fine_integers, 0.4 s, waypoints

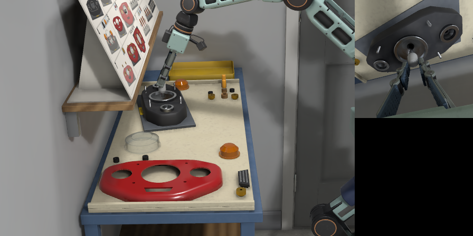R 722 -172 132, 42 0 -91, 0 100 0, 24. Base. Camera 524 1719 809, 7 -91 -40, -100 -6 -5
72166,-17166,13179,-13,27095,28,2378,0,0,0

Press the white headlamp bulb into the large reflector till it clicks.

72126,-17210,11843,-19,27054,34,1352,1,-1,0
